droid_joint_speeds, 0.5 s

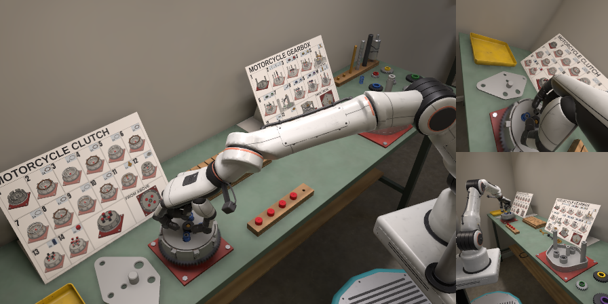R joints -79 34 71 -29 44 17, 225 767 947, 2 4 -100, 47 88 4, 15, tips 25 40 154, 24 93 157, 9 61 100, -14 57 86, -31 56 79. Torso joints 415. Base. Camera -429 882 1727, 73 -26 -63, -34 -94 -1

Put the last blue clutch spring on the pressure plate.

[0.00, -0.01, -0.03, 0.00, 0.04, -0.03, 0.89, 0.000, 0.000, 0.000, 0.000, 0.000, 0.000, 0.000, 0.001, 0.004, 0.000, 0.001, 0.010, 0.000, 0.000, 0.006, 0.000, 0.000, 0.000, 0.000]
